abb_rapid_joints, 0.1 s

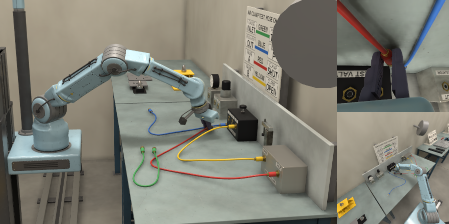R joints 40 51 41 79 -34 49 -45, 704 -143 882, 36 20 -91, -50 87 -1, 13. Torso joints 428. Base. Camera 248 -1956 1519, 15 94 -30, 99 -16 2
MoveAbsJ [40.0,50.7,41.4,78.9,-33.8,48.6,-44.9], vmax, fine, tool0;
g_MoveTo 13.4;
Set_torso [428.5];
Set_base [0.0,0.0,0.0];

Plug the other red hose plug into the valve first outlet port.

MoveAbsJ [40.4,48.1,41.9,76.7,-33.3,53.4,-46.4], vmax, fine, tool0;
g_MoveTo 0.0;
Set_base [0.0,-0.2,0.0];
